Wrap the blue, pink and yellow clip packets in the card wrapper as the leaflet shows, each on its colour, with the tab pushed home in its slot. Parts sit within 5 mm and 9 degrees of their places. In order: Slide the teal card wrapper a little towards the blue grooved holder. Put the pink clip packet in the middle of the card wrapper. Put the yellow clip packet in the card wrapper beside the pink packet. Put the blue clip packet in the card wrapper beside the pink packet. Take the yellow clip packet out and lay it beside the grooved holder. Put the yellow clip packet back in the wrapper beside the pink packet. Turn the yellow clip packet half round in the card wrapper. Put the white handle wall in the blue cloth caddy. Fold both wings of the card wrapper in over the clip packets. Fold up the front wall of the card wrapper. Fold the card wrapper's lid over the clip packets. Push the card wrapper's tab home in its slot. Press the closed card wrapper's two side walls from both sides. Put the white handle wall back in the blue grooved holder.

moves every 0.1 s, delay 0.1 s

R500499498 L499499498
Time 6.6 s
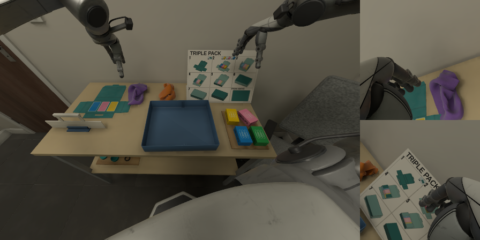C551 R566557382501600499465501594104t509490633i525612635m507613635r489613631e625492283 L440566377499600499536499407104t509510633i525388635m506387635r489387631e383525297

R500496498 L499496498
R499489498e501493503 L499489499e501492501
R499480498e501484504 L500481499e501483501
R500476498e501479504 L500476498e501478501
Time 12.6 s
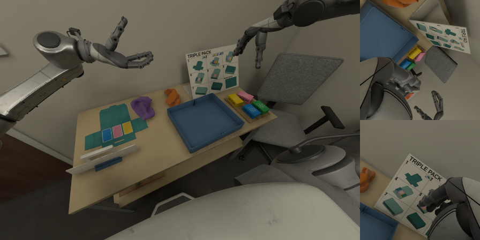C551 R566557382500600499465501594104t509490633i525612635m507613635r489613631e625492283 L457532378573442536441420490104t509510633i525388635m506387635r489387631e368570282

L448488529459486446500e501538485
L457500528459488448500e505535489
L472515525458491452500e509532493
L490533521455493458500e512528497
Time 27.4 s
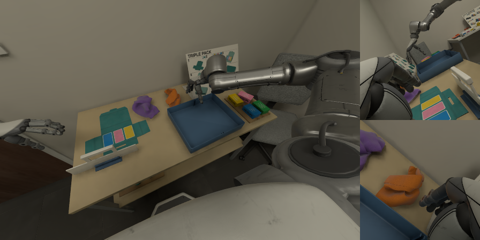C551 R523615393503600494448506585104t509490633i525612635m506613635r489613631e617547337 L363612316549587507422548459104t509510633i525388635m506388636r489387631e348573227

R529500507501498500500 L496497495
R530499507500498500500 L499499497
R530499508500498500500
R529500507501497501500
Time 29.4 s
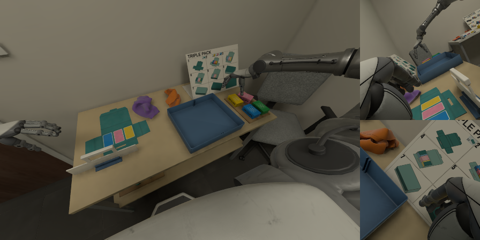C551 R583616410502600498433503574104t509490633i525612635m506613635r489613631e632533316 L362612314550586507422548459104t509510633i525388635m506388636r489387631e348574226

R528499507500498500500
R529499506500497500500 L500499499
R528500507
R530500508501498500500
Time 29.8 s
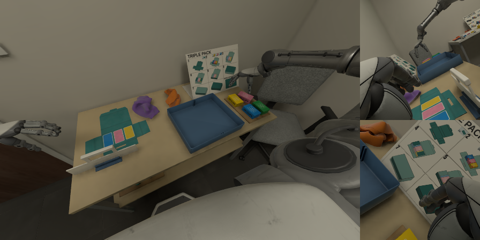C551 R595616413501600498430502571104t509490633i525612635m506613635r489613631e632534316 L362612314550586507422548459104t509510633i525388635m506388636r489387631e348574226

R540500510501496500500
R549500512501495500500
R545500512500496500500
R533500509500498500500e491511514
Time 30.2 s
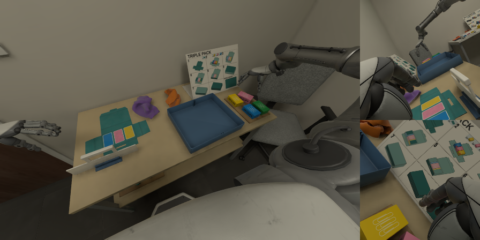C551 R613616418500600500426501567104t509490633i525612635m506613635r489613631e630539320 L362612314550586507422548459104t509510633i525388635m506388636r489387631e348574226

R517499504500499499500
hold
hold
hold
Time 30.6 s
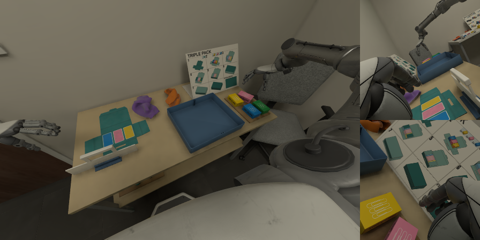C551 R617616420501600499425501566104t509490633i525612635m506613635r489613631e629539322 L362612314550586507422548459104t509510633i525388635m506388636r489387631e348573226

hold
hold
hold
R499499499
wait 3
R497509501
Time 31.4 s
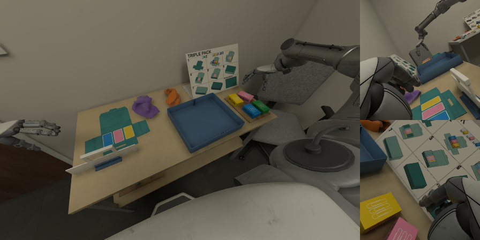C551 R617616420501600499425501567104t509490633i525612635m506613635r489613631e629539322 L362612314550586507422548459104t509510633i525388635m506388636r489387631e348573226

R495520503
R493531505
R493536505501499501500
R495534504
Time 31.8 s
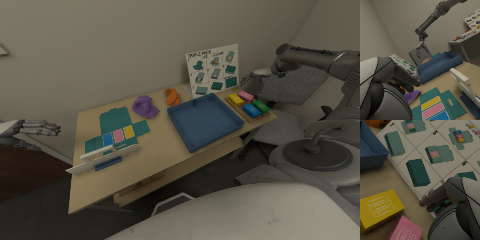C551 R615626422501600499425501566104t509490633i525612635m506613635r489613631e626546326 L362612314550586507422548459104t509510633i525388635m506388636r489387631e348573226

R498528501
R499523499
R499519498
R500511499
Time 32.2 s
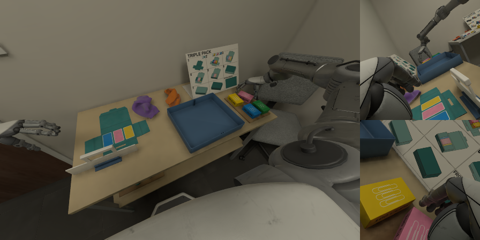C551 R614638423500600500425500566104t509490633i525612635m506613635r489613631e624553328 L362612314550586507422548459104t509510633i525388635m506388636r489387631e348573226

R500503499
hold
hold
hold
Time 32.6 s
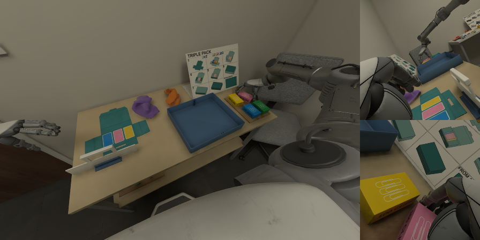C551 R614640423500600500425500566104t509490633i525612635m506613635r489613631e624554328 L362612314550586507422548459104t509510633i525388635m506388636r489387631e348573226

hold
Rt501505501i500497501m500496500r500497500
Rt501509501i500493501m500493500r500493500
Rt501504501i500490500m500490500r500490500
Rt500504501i500496501m500499500r500496500
Rt500517502i500497501m500499500
